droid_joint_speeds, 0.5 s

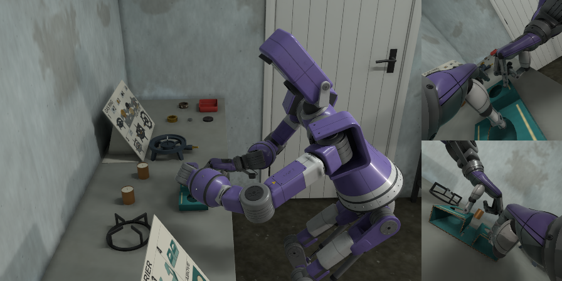R joints 50 33 -57 130 -35 -72 67, 500 -59 44, 65 4 -76, 76 4 65, 0, tips 21 44 80, 17 51 125, 6 44 75, -10 40 66. L joints 99 32 -74 81 119 -51 -61, 544 -25 61, 1 -38 -93, -1 93 -38, 72, tips 15 12 123, 16 -106 124, 6 -44 74, -10 -40 66. Torso joints 351. Base. Camera 471 1374 946, 0 -89 -45, -100 1 -3

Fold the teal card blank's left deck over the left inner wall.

[0.00, 0.00, 0.00, 0.00, 0.00, 0.00, 0.00, 1.00, 0.000, 0.000, 0.000, 0.002, -0.005, -0.003, 0.000, 0.000, 0.000, 0.000, 0.000, 0.000, 0.00, -0.01, 0.00, -0.01, 0.00, 0.00, 0.00, 0.41, 0.000, 0.000, 0.000, 0.000, 0.000, 0.000, 0.000, 0.000, 0.000, 0.000, 0.000, 0.000, 0.000, 0.000, 0.000, 0.000]
